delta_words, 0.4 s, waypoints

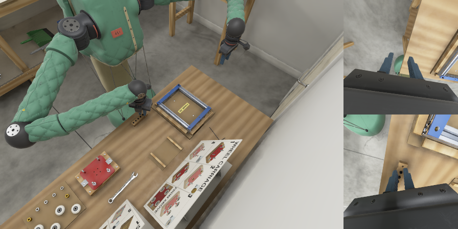R -142 934 539, 0 100 0, 97 0 -23, 16. L 312 822 825, 0 100 0, -68 0 -73, 40. Base. Camera 974, 1 87 49, 100 -2 0

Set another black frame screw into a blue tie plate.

R down 6 near 1 tipaway 0 close 1 L right 0 tipaway 0 B500500500
